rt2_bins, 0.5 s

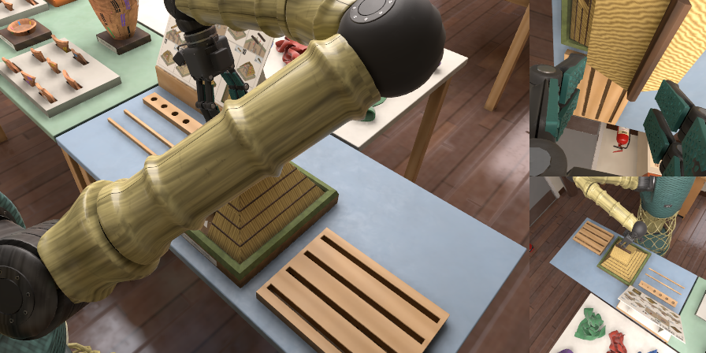R 547 -328 290, -20 -35 -92, 87 -50 0, 66. Base. Camera -172 -583 877, 68 16 -72, 24 -97 0

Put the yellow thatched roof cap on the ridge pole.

0 61 164 149 129 127 128 1 128 128 128
